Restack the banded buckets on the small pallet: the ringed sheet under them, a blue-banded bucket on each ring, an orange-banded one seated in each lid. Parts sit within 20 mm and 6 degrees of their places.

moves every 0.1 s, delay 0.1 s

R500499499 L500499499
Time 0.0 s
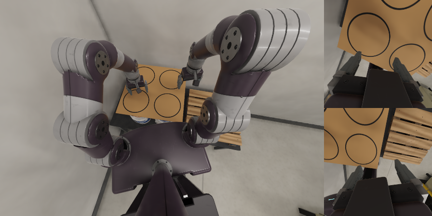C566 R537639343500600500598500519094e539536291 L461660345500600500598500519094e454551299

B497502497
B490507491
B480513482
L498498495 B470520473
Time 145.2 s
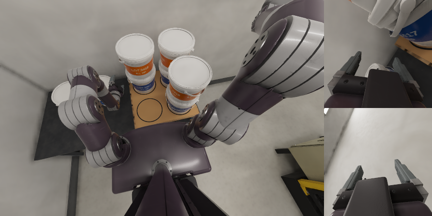C566 R600515379539439569536579549094e544534280 L416673378488521597530594484094e424593318

L496526488502492516500
L496525486502492517500
L497523485502493517500
L497521482502493517500
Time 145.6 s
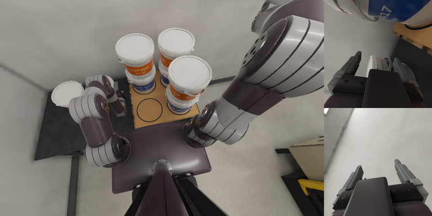C566 R600515379539439569536579549094e544534280 L414685373473514595508599488094e429609321

L498517481502494516500
L499510487501496510500
hold
hold
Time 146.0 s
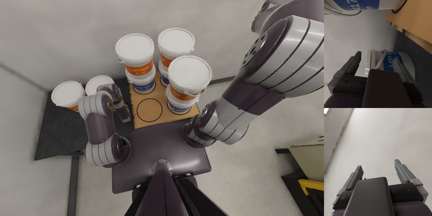C566 R600515379539439569536579549094e544534280 L413693365463505593487599489094e432622320

hold
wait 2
L499499501
hold
hold
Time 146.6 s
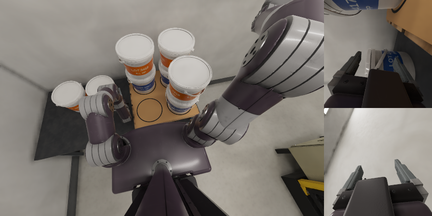C566 R600515379539439569536579549094e544534280 L413693366463505593487599490094e433622320

hold
L497500512500498500500
L493501526500496500500
L490501533500495500500
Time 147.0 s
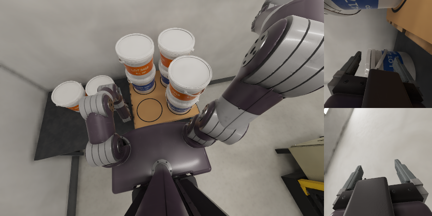C566 R600515379539439569536579549094e544534280 L412693368462505592487599490094e433622321

L489500531500495500500
L489499523500496499500
L490499515500497499500
L490499507499497500500
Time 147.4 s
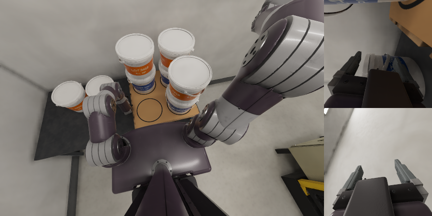C566 R600515379539439569536579549094e544534280 L408693381456504590488599489094e434623323

L491499502
L494495501500499499500
L497491501502500498500
L499486503504501496500
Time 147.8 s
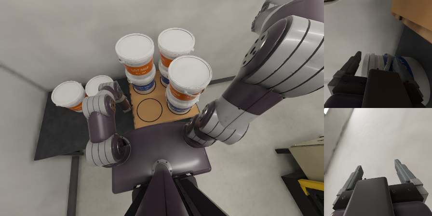C566 R600515379539439569536579549094e544534280 L404693383453505588489599488094e433622323

L499481504505501494500
L501478504506502491500
L503477503508502489500
L501476501508501486500
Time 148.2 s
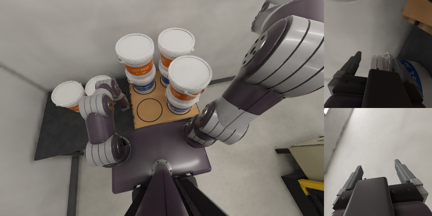C566 R600515379539439569536579549094e544534280 L404686384455503589498600495094e432616323

L498476499507500484500
L495478498506499483500
L494481497506499482500
L493483495505499481500
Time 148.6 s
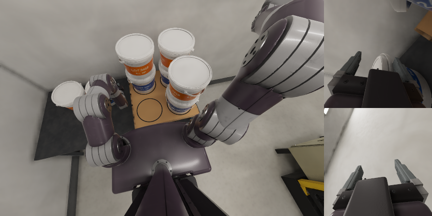C566 R600515379539439569536579549094e544534280 L404676384456504590520598505094e431606323

L491485494503499482500
L489487493502498482500
L488490493501497481500
L489492493501497481500
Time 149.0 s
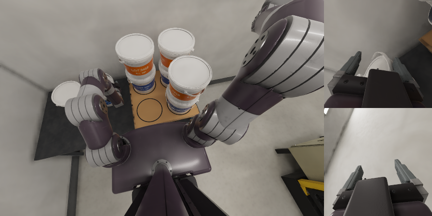C566 R600515379539439569536579549094e544534280 L400670382457512589546588511094e428596320

L489493493500496482496
L491494492499495482500
L493496492498494483490
L495497492498493483500
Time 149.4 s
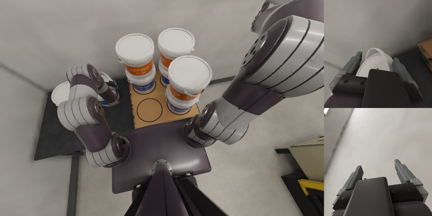C566 R600515379539439569536579549094e545534280 L396668379457524587568572514090e426586316

L494497492498492483494
L494497491499491483500
L495498490500489484493
L495499490500488485500
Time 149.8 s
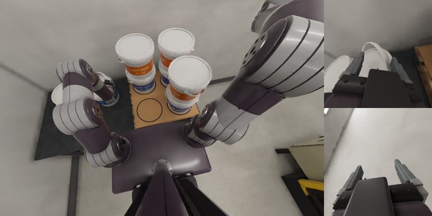C566 R600515379539439569536579549094e544534280 L393667376455537581582553522078e425579313

L495499490501488485493
L495499490501488485500
L496499490501488486490
L495499490502487486500
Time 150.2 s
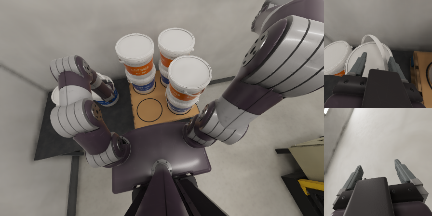C566 R600515379539439569536579549094e544534280 L391667372451547573587533537064e427573311

L494498489503486487496
L494499488504486488500
L494499487505486489500
L493499487505486489500
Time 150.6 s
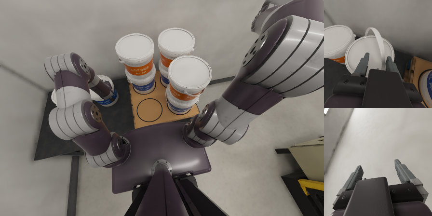C566 R600515379539439569536579549094e544534280 L389667367447554565582514555050e427570309

L494499490505486490500
L498497501503491495500
L501495511501495499500
L493492517500495500500
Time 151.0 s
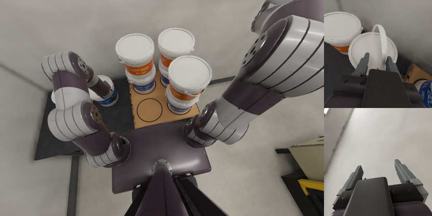C566 R600515379539439569536579549094e545534280 L387666365443557559572500569050e428568309

L481490519500493500500
L469490520500490500500
L463493520500489500500
L464498520500489500500
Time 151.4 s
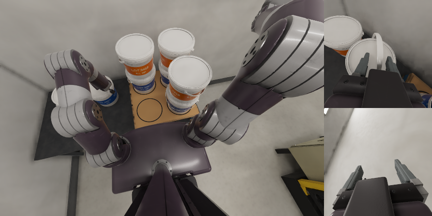C566 R600515379539439569536579549094e544534280 L380663373437557553564500577050e427569311

L470502516500490500500
L483501509500494500500
hold
L500499499
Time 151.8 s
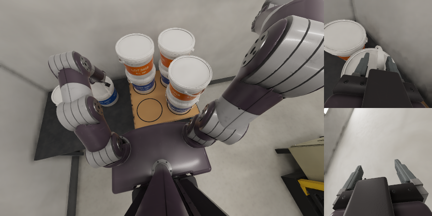C566 R600515379539439569536579549094e545534280 L368664380431558544553500585050e423574316

L500499499500500501460
L500500499500500501460
L500499499500500500461
hold
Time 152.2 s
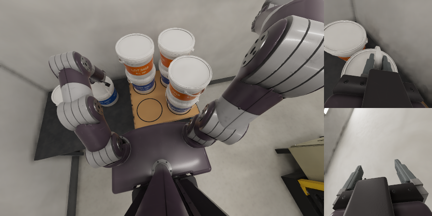C566 R600515379539439569536579549094e545534280 L368663380430557543553500585022e423575316

hold
hold
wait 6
L501490498
L502481497
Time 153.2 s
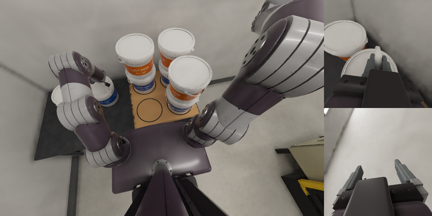C566 R600515379539439569536579549094e545534280 L368663380431558543553500585021e423574316

L508473494
L515470490
L521467486
L524467483
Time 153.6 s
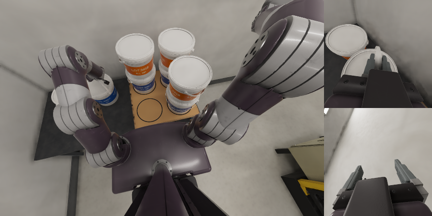C566 R600515379539439569536579549094e545534280 L373652377431557544553500585021e426566312

L527467478
L529467474
L530469472
L531472472
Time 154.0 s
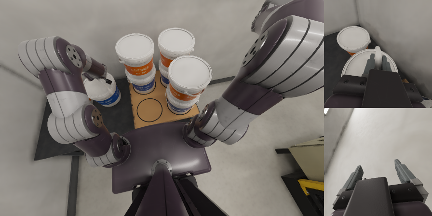C566 R600515379539439569536579549094e545534280 L384639367431557544554500584021e434553301

L532475471
L534478470
L537481469
L539484469
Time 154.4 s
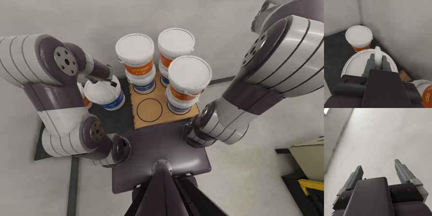C566 R600515379539439569536579549094e544534280 L399629355431557544553500585021e443543288

L540488471
L541491473
L542494476
L544496479
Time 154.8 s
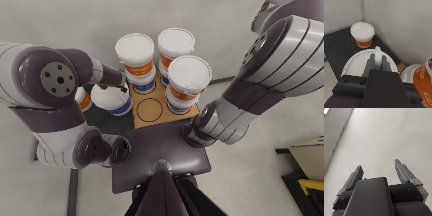C566 R600515379539439569536579549094e544534280 L416624343430557544553500585021e450538276

L547498482
L547499486
L548501489
L548504493
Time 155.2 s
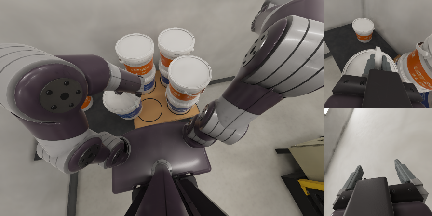C566 R600515379539439569536579549094e544534280 L436624336430557544553500585021e456537272

L549506496
L548506500
L545507503
L541508505
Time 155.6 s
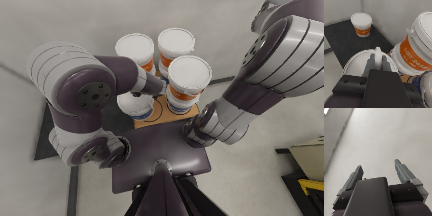C566 R600515379539439569536579549094e544534280 L456626335430557543553500585021e466540276

L534508505
L525507505
L514504503
hold
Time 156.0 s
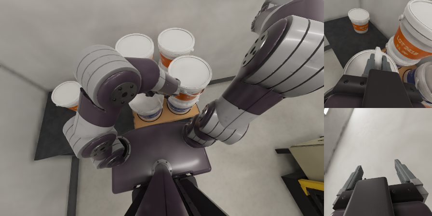C566 R600516379539439569536579549094e544534280 L469629337430557543553500585021e475544280

hold
hold
L495503502
L492507504
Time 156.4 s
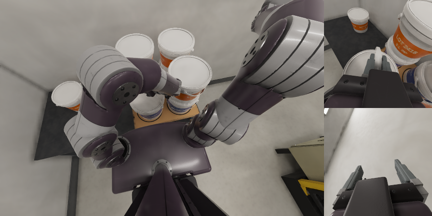C566 R600515379539439569536579549094e544534280 L469630337431557544553500585021e476545281

L492509503
L495509501
L497508499
L499507499
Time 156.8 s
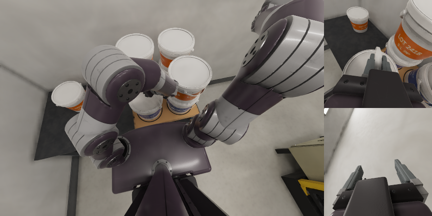C566 R600515379539439569536579549094e544534280 L467634338430557543553500585021e477546283

L501507499
L502506498
L504504497
L505502496
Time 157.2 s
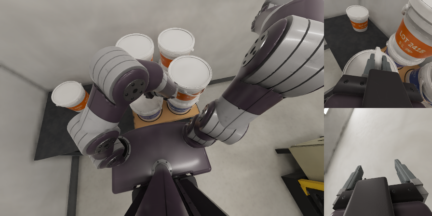C566 R600516379539439569536579549094e544534280 L467637338430557543553500585021e478548284

hold
hold
L500500500
hold
L499500500501500500525
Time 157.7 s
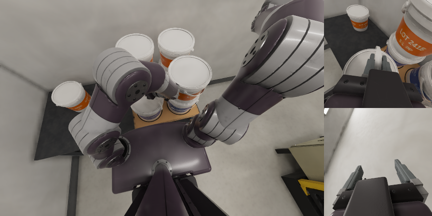C566 R600515379539439569536579549094e544534280 L469637337430557543553501585021e480549284

hold
hold
hold
hold
hold
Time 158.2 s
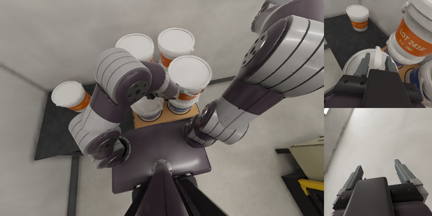C566 R600515379539439569536579549094e544534280 L469637338430557544553500585046e480549284

L499499497
L494499490
L488498482
L485496476
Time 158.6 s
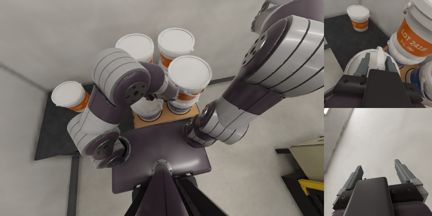C566 R600516379539439569536579549094e544534280 L467637335430557544553500585046e479548283

L484493475
L487485480
L490478485
L493474490
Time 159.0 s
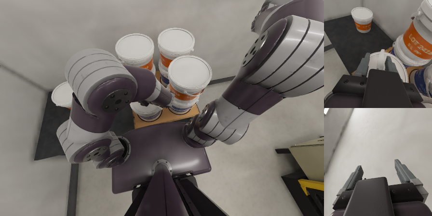C566 R600515379539439569536579549094e544534281 L462633326431557544554500584046e474543277

L495476494
L497485497
hold
hold
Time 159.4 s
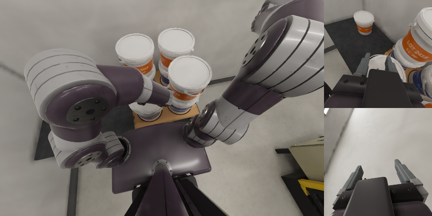C566 R600515379539439569536579549094e544534281 L460625324431557544553500585046e468539271

hold
L499499499
hold
B500502500
B500508500
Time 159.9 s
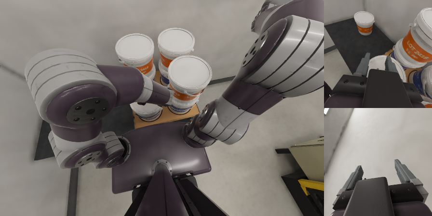C566 R600515379539439569536579549094e544534281 L460625324430557544553500585046e467539271

B500517500
B499526500
B499534499
B499542499
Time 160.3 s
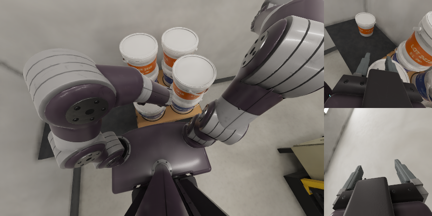C566 R599515379539439569536579549094e545534280 L460625324430557544553500585046e468539271

B499550500
B499555500
B499562499
B499566499
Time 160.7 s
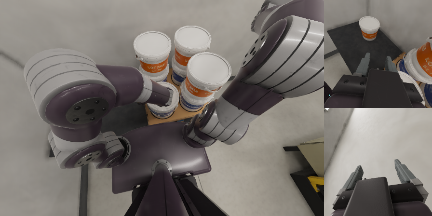C566 R599516379539439569536579549094e547534281 L460625324430557544553500585046e470539271

B499568499
B499570499
B499571499
B499570500
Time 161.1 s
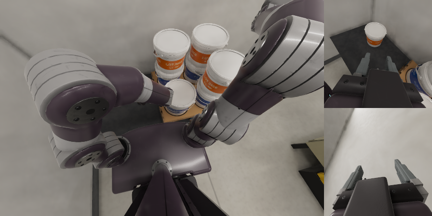C566 R600515379539439569536579549094e548534281 L460625324430557544553500585046e471539272

B499569500
B499567499
B499564499
B499559499
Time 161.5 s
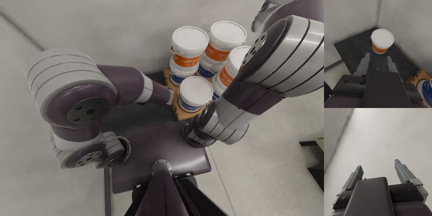C566 R600515379539439569536579549094e548534281 L460625324430557544553500585046e471539272

B499552500
B499545500
B499539500
B499530499
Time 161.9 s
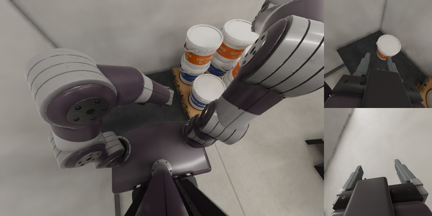C566 R600515379539439569536579549094e547534281 L460625324430557544553500585046e470539271

B500521499
B500512500
hold
hold
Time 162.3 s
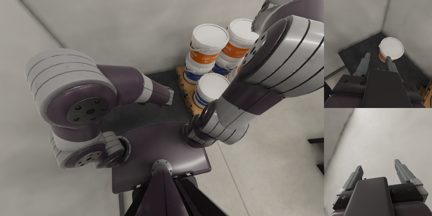C566 R600515379539439569536579549094e545534281 L461625324430557544553500585046e469539271

hold
hold
hold
hold
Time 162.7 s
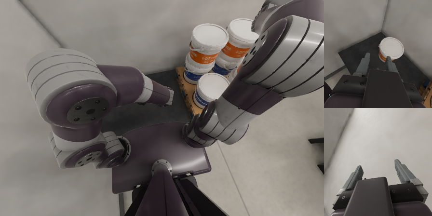C566 R600515379539439569536579549094e544534281 L460625324430557544553500585046e467539271

hold
L492505513506500500500
L483512528513500500500
L476520537516501499500
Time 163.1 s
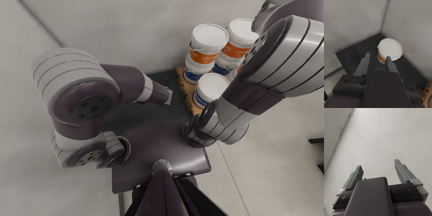C566 R600515379539439569536579549094e544534281 L458627328430554547553495585046e468539272

L473525538517502497509
L471531535516503493500
L469535530514503490518
L469536526513502488500
